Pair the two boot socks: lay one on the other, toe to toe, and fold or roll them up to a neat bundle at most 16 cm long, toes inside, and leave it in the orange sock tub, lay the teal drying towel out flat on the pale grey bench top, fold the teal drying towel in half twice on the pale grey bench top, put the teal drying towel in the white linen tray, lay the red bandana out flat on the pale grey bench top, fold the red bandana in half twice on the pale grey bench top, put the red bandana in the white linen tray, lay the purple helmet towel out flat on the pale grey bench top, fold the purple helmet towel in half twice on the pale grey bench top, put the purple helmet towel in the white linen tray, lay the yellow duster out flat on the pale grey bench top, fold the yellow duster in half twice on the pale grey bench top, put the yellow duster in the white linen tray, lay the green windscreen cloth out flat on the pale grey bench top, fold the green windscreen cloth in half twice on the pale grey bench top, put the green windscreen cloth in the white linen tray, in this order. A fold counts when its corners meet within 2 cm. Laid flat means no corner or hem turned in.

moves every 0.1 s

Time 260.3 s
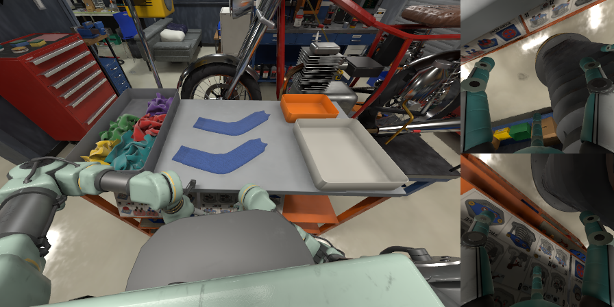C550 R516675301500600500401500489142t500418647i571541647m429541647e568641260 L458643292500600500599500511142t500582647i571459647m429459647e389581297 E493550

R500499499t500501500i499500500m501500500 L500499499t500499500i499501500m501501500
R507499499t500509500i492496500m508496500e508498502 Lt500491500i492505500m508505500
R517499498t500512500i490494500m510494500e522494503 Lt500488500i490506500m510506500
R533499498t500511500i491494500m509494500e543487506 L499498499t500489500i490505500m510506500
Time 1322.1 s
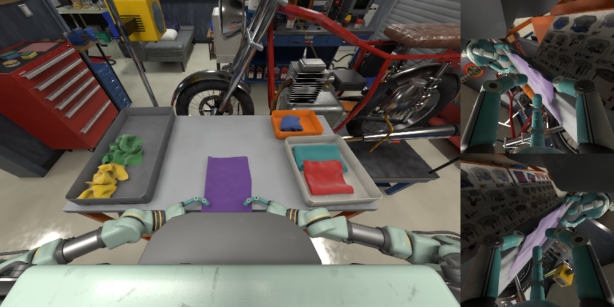C552 R514649296417547530456412516029t500478647i520511647m481511647e625603253 L475649296583547531456588484036t500526646i522487646m478487646e368604242 E500552

R502500498t500502499i498499499m502499499 Lt500497501i498501501m503501501
Rt500509498i491495497m509495497 Lt500498501i499501501m502501501
Rt500502500i498499500m501499500 Lt500496500i497502500m503502500
Rt500504499i494497498m506497498 Lt500495498i493504497m506504497
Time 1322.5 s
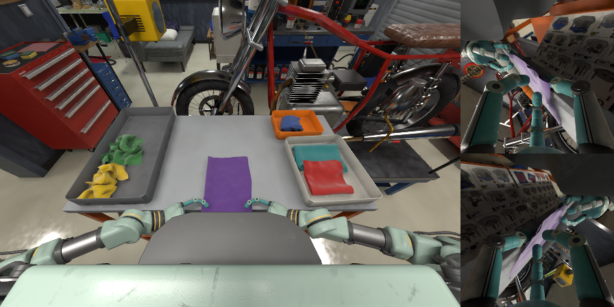C552 R514649296417547530456412516019t500482645i515509645m485509645e625603253 L474649296583547531456588484028t500522647i519489646m482489646e367603242 E500552

Rt500499502i502501502m498501502 Lt500497500i498501500m502501500
Rt500503499i496498499m504498499 Lt500497499i496502499m504502499
Rt500508496i490494495m510494495 Lt500493497i492505496m509505496
Rt500499500i501501501m498501501 Lt500487494i484509491m516509491
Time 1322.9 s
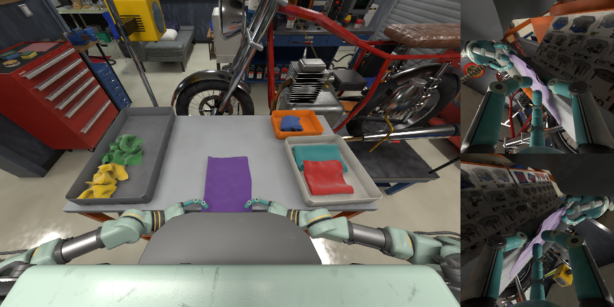C552 R514649296417547530456412516013t500485645i512507644m488507644e625603253 L474649296583547531456588484016t500517645i514492645m487492645e367603242 E500552

Rt500496502 Lt500503502i503498502m496498502
hold
Lt500509504i511494506m488494506
Lt500503501i505498502m495497502
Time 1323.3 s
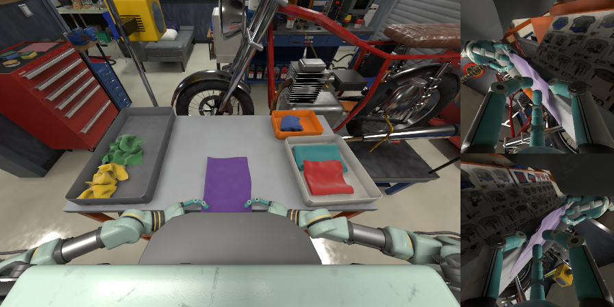C552 R514649296417547530456412516021t500481647i516509646m484509646e625603253 L474649296583547531456588484021t500519647i515491646m484491646e367603242 E500552

hold
Ri501500500 Lm501500500
Li499500500
R501499499t500505500i496497500m504498500 Lt500495500i495502500m505503500
R503501499i496498500 L498501498
R504502499t500505500i496498500m504497500 L496502498t500495500i495503500m505503500
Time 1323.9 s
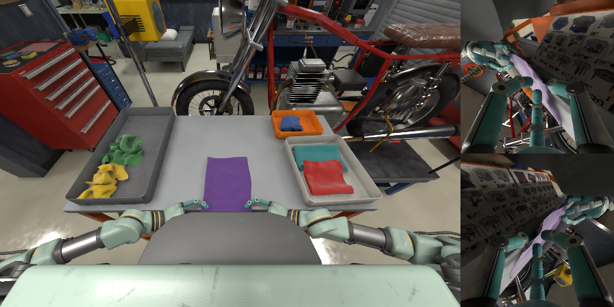C552 R515650296417547530456412516015t500485647i513508647m486508647e626603253 L474649296583547531456588484015t500515647i513492647m487492647e367603242 E500552

R504502499t500505500i495498500m504497500 L496502498t500495500i495503500m505503500
Rt500505500i496498500m504497500 Lt500495500i495503500m505503500
Rt500505500i496497500m505498500 L499500499t500495500i495503500m505503500
Rt500505500i495497500m505497500 Lt500495500i495503500m505503500
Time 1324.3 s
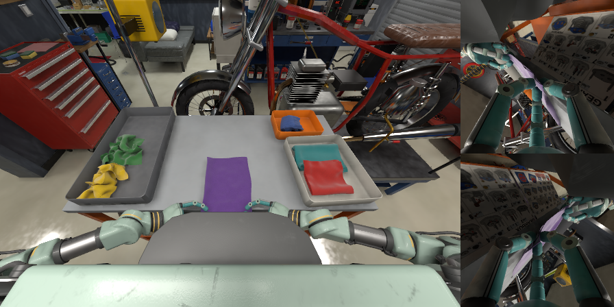C552 R515650296417547530456412516007t500489647i510506647m490506647e626602252 L473650296583547531456588484005t500511647i509494647m491494648e367602242 E500552

Rt500506499m505497499 Lt500494499i495504499m506504499
Rt500507499i494496499m506496499 Lt500493499i494504499m507505499
Rt500503499i493495499m507495499 Lt500497498i493505498m507506498
Ri497497498 Lt500492496i493505496m507506495
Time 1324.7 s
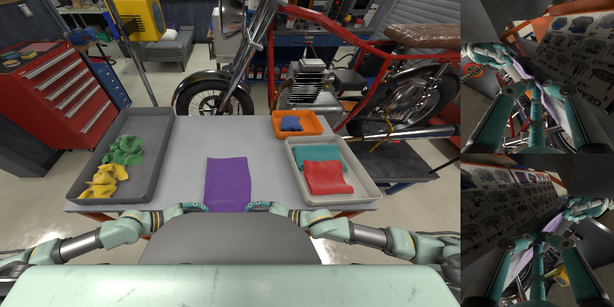C552 R515650296417547530456412516004t500490649i508506649m492506649e626602253 L473650296583547531456589484003t500511649i506495649m494494650e367602243 E500552

Rt500505497i496496497m504496497 Lt500486493i486510491m515511490
R500500499t500512495i489492493m510493493 Lt500480490i481512486m520514485
Rt500517492i483488489m517489488 Lt500480489i480513485m520515484
Rt500520489i479486485m520486485
R500499499
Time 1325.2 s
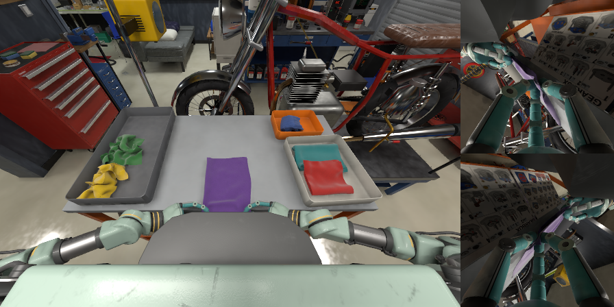C552 R515650296417547530456412516000t500491648i506506648m497506647e626602252 L473650296583547531456589484000t500509648i505495648m496493648e367602243 E500552

Lt500481490m519515485
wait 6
R500496500496499501500 L500496499496500500500
R500492500492498502500 L500492500492501499500
R501486502486497503500 L500487502486502498500
R501482503482496503500 L499483504482504497500
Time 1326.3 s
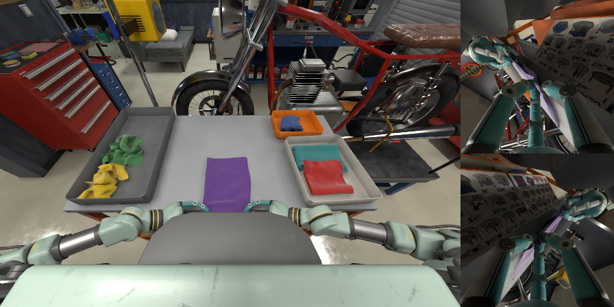C552 R515649296416547525457412522000t500491648i507506648m497506647e627599257 L473648296583548527457588478000t500509648i505495648m497493648e366600246 E500552

R501479505479496503500 L499480505479504496500
R501479505478496503500e501457550 L499479505478504496500
R500480505479497504500e499460543 L499479505479503495500
R501482505481499504500e498469532 L499481505481501495500
